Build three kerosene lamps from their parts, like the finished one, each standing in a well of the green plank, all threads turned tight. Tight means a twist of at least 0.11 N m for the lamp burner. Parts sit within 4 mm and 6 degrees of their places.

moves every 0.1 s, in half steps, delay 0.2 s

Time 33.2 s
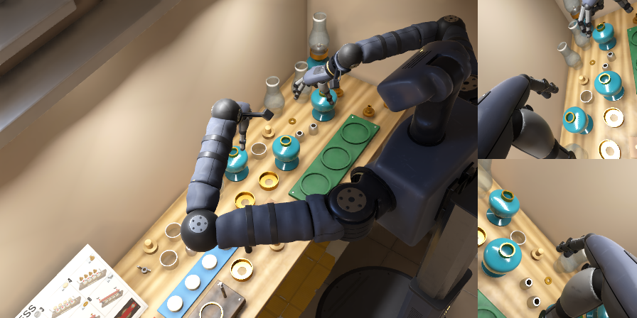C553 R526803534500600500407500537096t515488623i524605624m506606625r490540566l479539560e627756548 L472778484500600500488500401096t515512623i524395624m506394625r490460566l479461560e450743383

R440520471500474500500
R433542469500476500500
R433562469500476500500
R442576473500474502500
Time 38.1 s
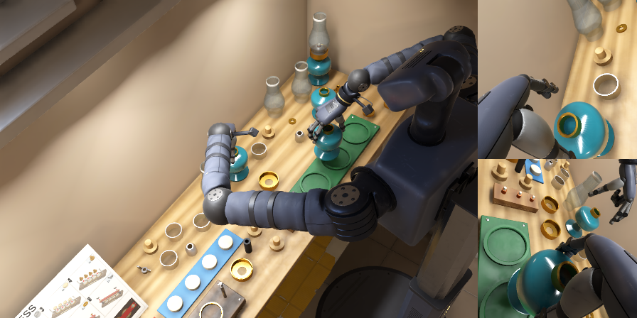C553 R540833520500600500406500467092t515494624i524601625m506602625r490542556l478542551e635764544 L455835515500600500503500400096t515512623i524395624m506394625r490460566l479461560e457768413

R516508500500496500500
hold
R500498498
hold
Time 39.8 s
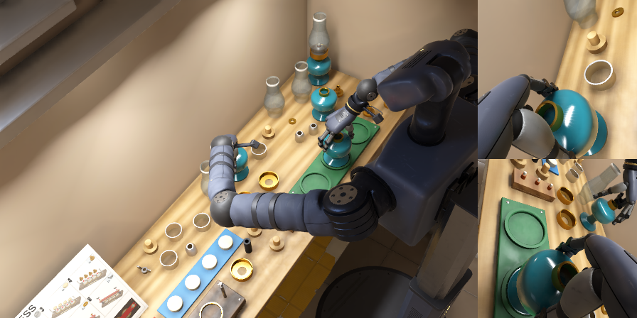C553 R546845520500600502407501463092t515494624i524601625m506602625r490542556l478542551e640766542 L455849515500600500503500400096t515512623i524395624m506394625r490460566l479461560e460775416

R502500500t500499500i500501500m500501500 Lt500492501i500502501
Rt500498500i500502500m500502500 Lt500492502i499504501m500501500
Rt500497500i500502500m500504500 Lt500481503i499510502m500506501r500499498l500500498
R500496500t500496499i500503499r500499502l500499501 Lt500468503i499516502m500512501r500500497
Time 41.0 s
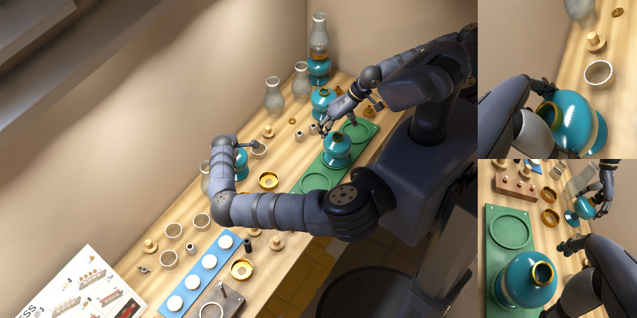C553 R548832527500600502403501474096t515488623i524606624m507607625r490540563l479539558e645761542 L455849515500600500502500400092t515506624i524399625m506398625r490460560l479460554e460775416

R517498605500518500500r500500502 L514458499500502500500
R518500603500518500500 L531448491500504500500
R518500601500518500500 L556446483500506500500r499499499l500499499e482470477
R516502601500518500500 L578456475500506500500e484474475
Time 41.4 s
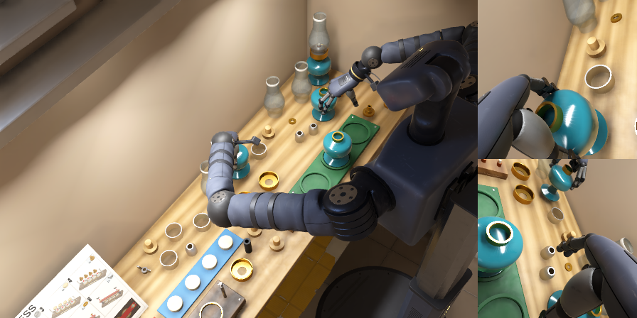C553 R551831550501600501401501488096t515488623i524606624m507607625r490540565l479539559e649758541 L457844514500600500502500400092t515506624i524399625m506399625r490459557l479459552e459773414

R516504601500518500500e481498509 L594466472500506500500
R516508601502518500500 L599476468500506500500r500499499
R516510603502518500500 L601480468500506500500
R517516599500518500500 L601484468500506498500
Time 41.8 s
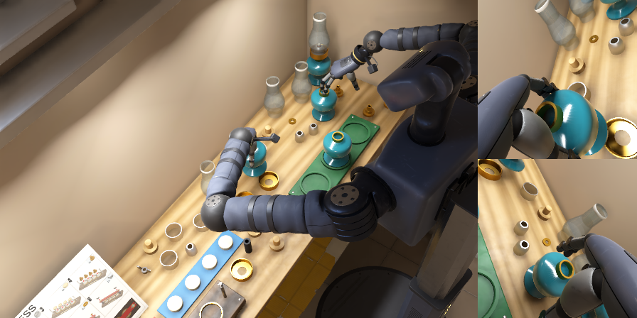C553 R555832573501600500400501502096t515488623i524606624m507607625r490540566l479539560e646758542 L475835509500600500497500400092t515506624i524399625m506399625r490458556l478458551e456768409

R517528597500518502500 L604490469500506498500
R513542589502518501500 L604494469500506500500
R510556561502518500500 L603496467500506500500
R505562532500518500500 L599498468500506498500e515524519
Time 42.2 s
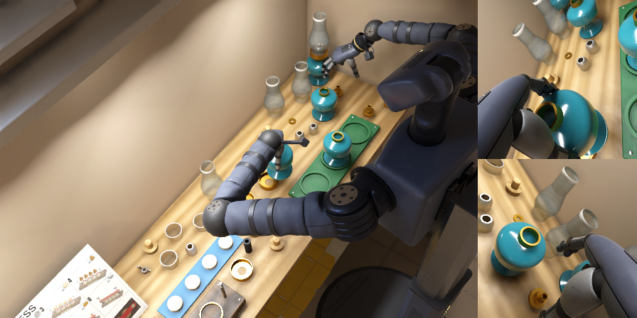C553 R558837595500600500401500516096t515488623i524606624m507607625r490540566l479539560e639762544 L497833501500600500493500400092t515506624i524399625m506399625r490458556l478458551e456771407

R503556512500518500500 L590502471500506498500e516522523
R500542502502516500500 L576506476500506500500e518524523
R500522500502510500500 L557510480498506500500e516522517
R500506498 L538510487498506500500e511516510
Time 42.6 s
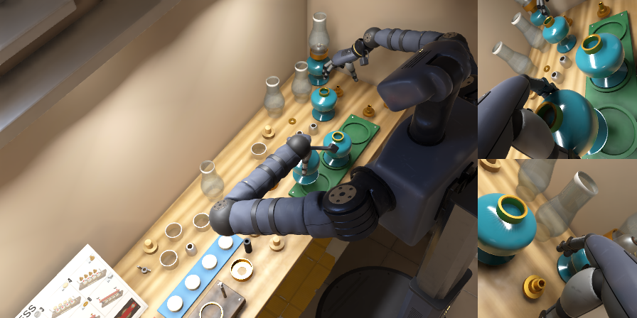C553 R559849602500600499404500529096t515488623i524606624m507607625r490540566l479539560e631770544 L518833495500600501489501401092t515506624i524399625m506399625r490458556l478458551e460777410

L519506493e505508505
hold
hold
hold
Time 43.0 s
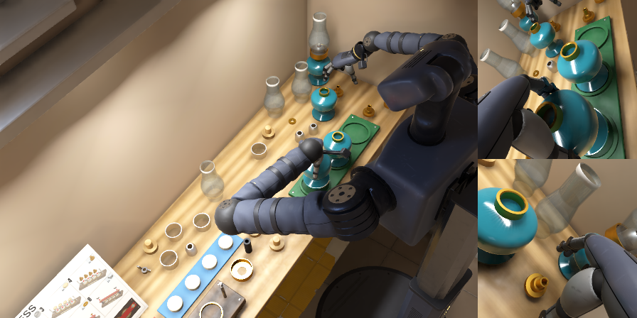C553 R559851602500600500405500532096t515488623i524606624m507607625r490540566l479539560e631770543 L525836493500600500485500401092t515506624i524399625m506399625r490458556l478458551e462781413

hold
R497528503t500504501i500492501m500495500 L500518498500500502500
R493556504t500512501i500483501m500487500 L500538498499500504500
R492564502t500511501i500485501m500487500 L500536498
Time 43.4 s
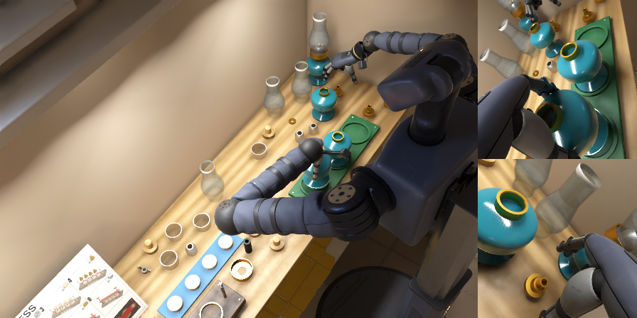C553 R559851602500600500405500532096t515488623i524605624m507607625r490540566l479539560e631770543 L525836493499600500485500401092t515506624i524399625m506399625r490458556l478458551e462781413

R496558501t500513500i500487500m500487500 L500524500
R500546500t500512500i500494500m500488500 L501518498
R502532500t500511500i500495500m500489500 L501514498
R501518498t500506500i500497500m500495500 L500506498
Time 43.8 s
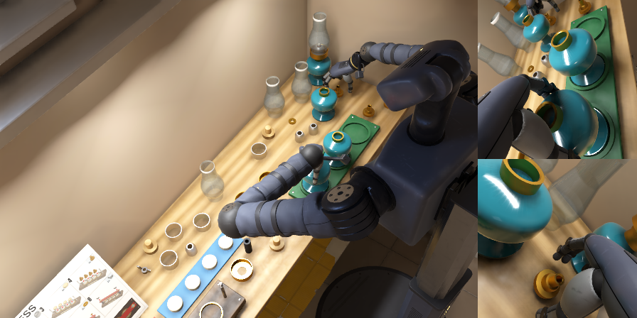C553 R558865603500600499405500531071t515502624i524586625m507591625r490540566l479539560e622779541 L525844492498600499485499401092t515506624i524399625m506399625r490458556l478458551e464785412

R501510498m500499500
Rt501510500i499493500m500496500r500501498l500500498 L500500500
Rt500503500i500498500m500498500r499500500l501500500
Rt501508500i500496500m500495500r500500499l500500499
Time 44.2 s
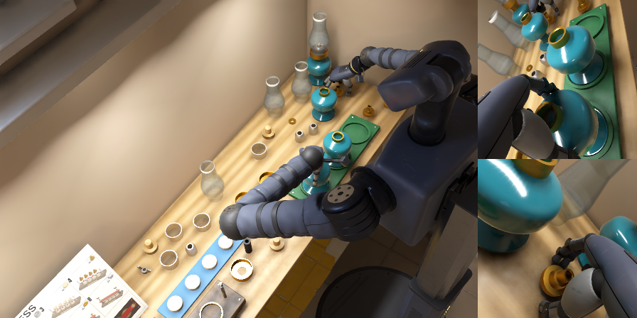C553 R558869603500600500405500531057t515511624i524582625m507583625r490540566l479539559e619783540 L525845492498600499485499401092t515506624i524399625m506399625r490458556l478458551e465786412

Rt500496500i500503500m500501500r500500501l500500501
Rt500502500i500496500m500496500r500500501 L500502500t500476502i498513502m501512500
Rt500510500i500488500m500489500 Lt500492501i499504501m500504500
Ri500488500m500488500 L500500500500498500500t500501500i500499500m500499500
Rt500500499i500501500m500501500 Lt500502500i500498500m500498500
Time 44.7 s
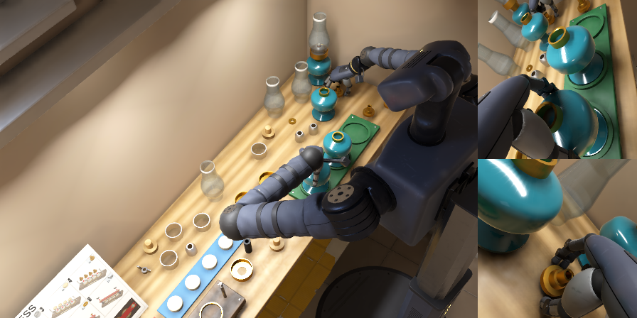C553 R558869603500600500405500531047t515516624i524578625m507578625r490540566l479539559e619783540 L525845492498600500485499401093t515507624i524399625m506399625r490458556l478458551e465786412

Rt500506498i499501499m500500498r500500499l500500499 Lt500502500i500497500m500497500
Rt501513497i499497499m499497498r500500497l501500497 Lt501503499i500499500m500496500
Rt501515497i499493499m499493498 L500496500t500503499i500497499m500497500r500500503l501502502
Rr500500497l501501497 L500486500500502500500i500498499r500501504l500501503e493486506
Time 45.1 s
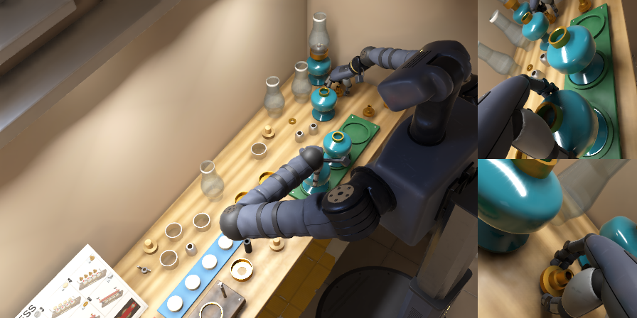C553 R558869603500600500405500531039t515520624i523574625m507575625r490540565l478539559e619783540 L525846492498600500486499401096t515510624i524395625m506396625r490458556l478458551e465786412

R500496500t501515497i499490498m500491498r500500497l501501497 L500472500t500501500r500502507l501502506
R500484500 L500456498i499500500r500500504
R500470500500498500500r500500497l500500498e519474512 L494448499r500500504l500500503
R500452500500484500500l500500498 L463462507500496500500r500500502l500500502
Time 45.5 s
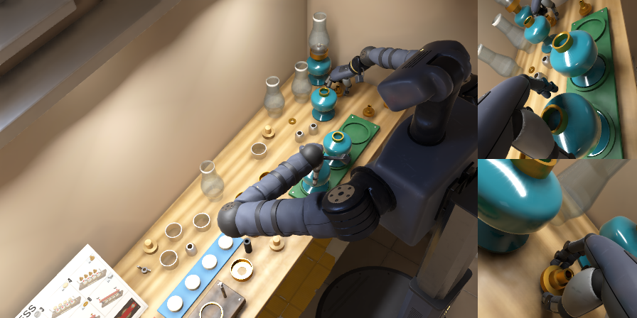C553 R558868603500600500405500532037t515521624i523573625m506574625r490540561l479540555e619783540 L525841492498600500485499401096t515513623i524393624m506394625r490459562l479460556e464784413

R500434498500470500500r500501497l500500498 L428484515500494500500r500500502l500500502
R499416494500464500500 L412502519500494498500r500500502
R497404488500462500500 L410516517500492498500r500501501e483478471
R496404476498462500500t500516497r500501498l500501499 L412526517502492500500r500501501e488484476
